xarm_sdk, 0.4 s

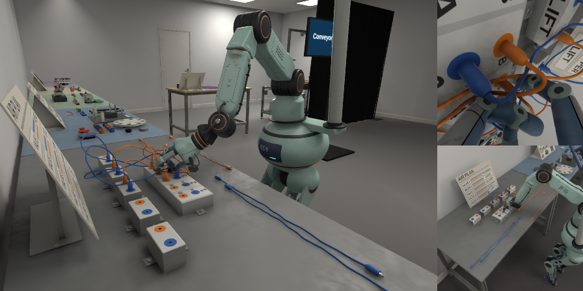R 620 64 62, 67 -46 -59, 48 -33 81, 27, tips 0 29 102, 16 9 146, -15 9 147. Base. Camera 904 837 390, -53 -80 -30, -83 55 1
arm.set_servo_cartesian([620.0, 64.0, 61.7, 126.0, 0.0, 55.6])
arm.set_gripper_position(161)
arm.move_thumb(0.0, 28.7, 102.4)
arm.move_index(15.6, 9.0, 146.4)
arm.move_middle(-15.2, 8.7, 146.7)
base.move(0.0, 0.0, 0.0)

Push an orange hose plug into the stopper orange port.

arm.set_servo_cartesian([586.4, 87.2, 109.0, 126.0, 0.0, 55.6])
arm.set_gripper_position(156)
arm.move_thumb(0.0, 28.5, 102.0)
arm.move_index(14.6, 9.1, 146.4)
arm.move_middle(-15.0, 8.7, 146.8)
